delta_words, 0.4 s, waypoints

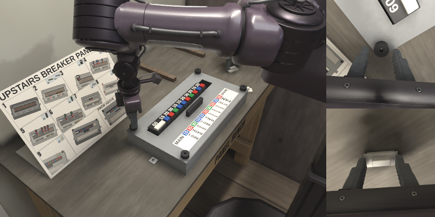R 317 726 1149, 0 100 -1, 90 0 44, 46. L -106 646 695, 0 100 0, 26 0 -97, 38. Base. Camera 1572, -1 65 76, 100 1 0

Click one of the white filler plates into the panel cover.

R down 4 tipaway 1 ccw 1 close 42 L up 20 ccw 11 B501499500
